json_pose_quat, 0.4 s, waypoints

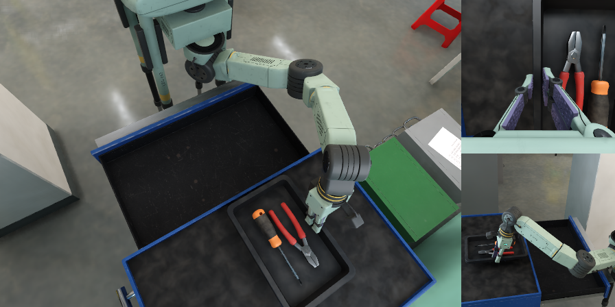R 862 -13 1027, 27 -4 -96, 0 -100 4, 16. Camera 837 -306 1710, -33 26 -91, 51 86 6
{"arm": {"position": [0.862, -0.013, 1.027], "rotation": [0.021, 0.990, 0.005, 0.137], "gripper": 0.016}}

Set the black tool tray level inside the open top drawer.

{"arm": {"position": [0.735, -0.086, 1.028], "rotation": [0.030, 0.991, 0.001, 0.132], "gripper": 0.000}}
